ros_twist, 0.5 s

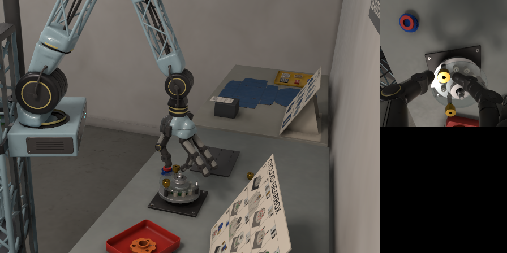R 488 -90 107, 0 0 -100, 82 -58 0, 33, tips 0 -29 176, 30 125 157, 0 26 178, -30 124 157. Camera 334 -1448 792, 13 92 -37, 99 -12 5

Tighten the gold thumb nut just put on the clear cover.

twist: {linear: {x: -0.001, y: 0.000, z: 0.001}, angular: {x: 0.00, y: 0.01, z: 1.89}}
gripper: {position: 0.033}
thumb: {thumb_x: 0.000, thumb_y: 0.000, thumb_z: 0.000}
index: {index_x: 0.000, index_y: 0.000, index_z: 0.000}
middle: {middle_x: 0.000, middle_y: 0.000, middle_z: 0.000}
ring: {ring_x: 0.000, ring_y: 0.000, ring_z: 0.000}
